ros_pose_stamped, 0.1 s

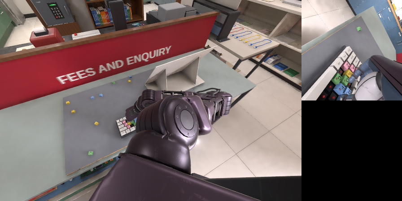R 237 -305 72, 8 -28 -96, 74 66 -13, 14, tips 13 21 104, 13 59 105, 5 36 61, -8 34 55, -18 33 50. Base. Head -72 54. Camera 71 -72 624, 18 -55 -81, -95 -30 0
pose: {position: {x: 0.2372, y: -0.3052, z: 0.0717}, orientation: {x: 0.396, y: 0.907, z: -0.113, w: 0.093}}
gripper: {position: 0.0143}
thumb: {thumb_x: 0.0127, thumb_y: 0.0206, thumb_z: 0.1044}
index: {index_x: 0.0127, index_y: 0.0586, index_z: 0.1051}
middle: {middle_x: 0.0051, middle_y: 0.0365, middle_z: 0.0607}
ring: {ring_x: -0.0082, ring_y: 0.0338, ring_z: 0.0552}
little: {little_x: -0.0178, little_y: 0.0325, little_z: 0.0499}
base: {forward: 0.0000, left: 0.0000, turn_left: 0.000}
head: {pan: -1.264, tilt: 0.948}

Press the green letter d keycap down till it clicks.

pose: {position: {x: 0.2364, y: -0.3061, z: 0.0596}, orientation: {x: 0.396, y: 0.907, z: -0.112, w: 0.093}}
gripper: {position: 0.0137}
thumb: {thumb_x: 0.0126, thumb_y: 0.0204, thumb_z: 0.1044}
index: {index_x: 0.0126, index_y: 0.0576, index_z: 0.1051}
middle: {middle_x: 0.0055, middle_y: 0.0366, middle_z: 0.0617}
ring: {ring_x: -0.0082, ring_y: 0.0338, ring_z: 0.0550}
little: {little_x: -0.0176, little_y: 0.0325, little_z: 0.0500}
base: {forward: -0.0001, left: 0.0000, turn_left: 0.000}
